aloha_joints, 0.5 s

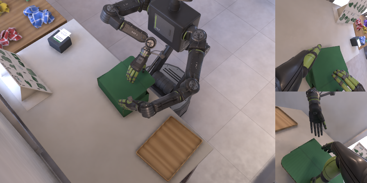R joints 108 4 -102 117 54 -87 110, 410 89 957, 20 3 -98, 97 15 21, 96, tips 16 -8 123, 21 106 124, 4 107 126, -13 107 121, -28 104 102. L joints 79 36 -64 54 119 -95 40, 536 167 991, -66 -69 -30, -64 31 71, 26, tips 55 -104 75, 26 -140 101, 5 -150 106, -17 -145 98, -40 -123 85. Torso joints 356. Base. Camera 1124 794 2506, -36 -35 -87, -72 70 1
[1.378, 0.629, -1.110, 0.934, 2.080, -1.656, 0.698, 0.28, 0.055, -0.104, 0.075, 0.026, -0.140, 0.101, 0.005, -0.150, 0.106, -0.017, -0.145, 0.098, -0.040, -0.123, 0.085, 1.887, 0.067, -1.774, 2.039, 0.943, -1.511, 1.915, 1.00, 0.016, -0.008, 0.123, 0.021, 0.106, 0.124, 0.004, 0.107, 0.126, -0.013, 0.107, 0.121, -0.028, 0.104, 0.102, 0.356, 0.000, 0.000, 0.000]

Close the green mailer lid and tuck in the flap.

[1.455, 0.356, -1.165, 0.559, 1.959, -1.779, 0.272, 0.28, 0.056, -0.104, 0.075, 0.027, -0.143, 0.097, 0.005, -0.153, 0.102, -0.017, -0.144, 0.097, -0.040, -0.123, 0.085, 1.839, 0.013, -1.863, 2.072, 0.814, -1.546, 2.033, 1.00, 0.018, -0.007, 0.123, 0.021, 0.106, 0.124, 0.004, 0.107, 0.125, -0.013, 0.107, 0.122, -0.028, 0.104, 0.102, 0.356, 0.000, 0.000, 0.000]
